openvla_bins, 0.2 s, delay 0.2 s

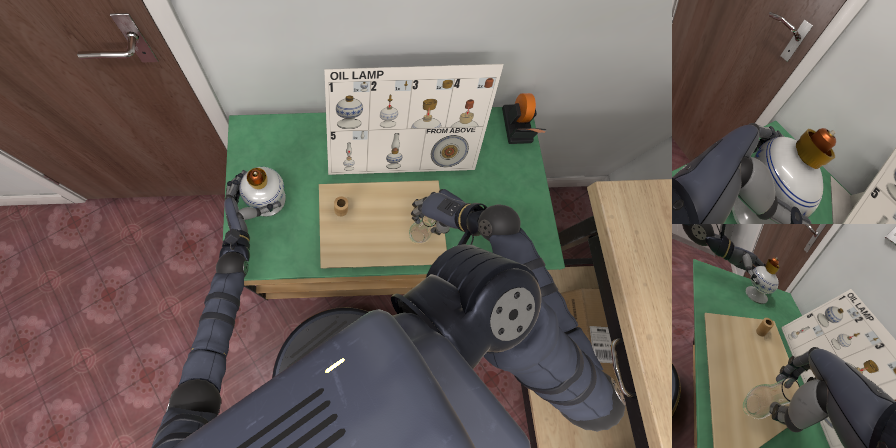R 218 -2 933, 0 29 96, -73 -66 20, 28, tips 16 25 124, 24 67 125, 6 68 125, -10 40 63, -21 39 57. L -200 -91 1016, 62 -63 46, 76 62 -19, 96, tips 16 19 119, 22 -105 124, 4 -106 124, -12 -106 122, -28 -104 103. Base. Camera 1753, 0 -29 -96

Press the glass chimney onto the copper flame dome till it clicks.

128 125 114 128 128 128 35 128 131 128 128 127 127 128 127 127 128 128 127 128 128 127 128 128 128 128 128 128 251 127 128 128 128 128 128 129 129 128 128 128 128 128 128 128 128 128 128
